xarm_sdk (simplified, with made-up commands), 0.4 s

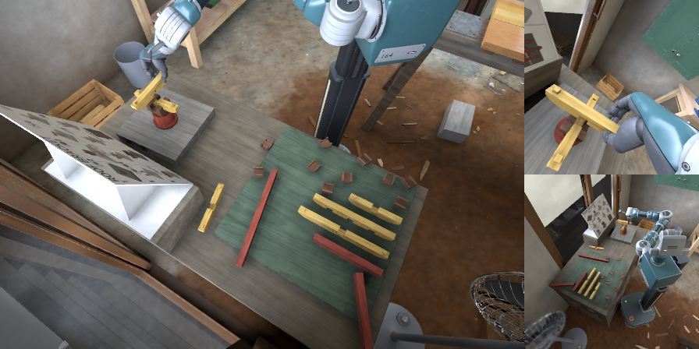R -38 -709 1042, 4 -2 -100, -59 -81 -1, 15, tips 15 32 124, 24 63 125, 6 62 125, -10 43 56, -22 42 51. Base. Camera 722 -497 1707, -46 8 -88, 17 99 0
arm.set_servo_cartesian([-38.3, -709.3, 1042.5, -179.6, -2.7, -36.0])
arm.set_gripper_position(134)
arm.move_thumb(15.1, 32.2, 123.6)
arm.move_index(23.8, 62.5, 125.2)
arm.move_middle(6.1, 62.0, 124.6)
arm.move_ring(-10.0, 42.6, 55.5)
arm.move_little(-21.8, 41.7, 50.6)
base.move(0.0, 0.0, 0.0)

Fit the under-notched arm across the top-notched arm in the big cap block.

arm.set_servo_cartesian([-38.7, -710.4, 1030.6, -179.7, -2.8, -36.0])
arm.set_gripper_position(3)
arm.move_thumb(16.4, 46.7, 119.6)
arm.move_index(22.7, 54.8, 122.9)
arm.move_middle(5.4, 55.6, 122.5)
arm.move_ring(-10.5, 42.2, 55.6)
arm.move_little(-21.3, 41.7, 50.5)
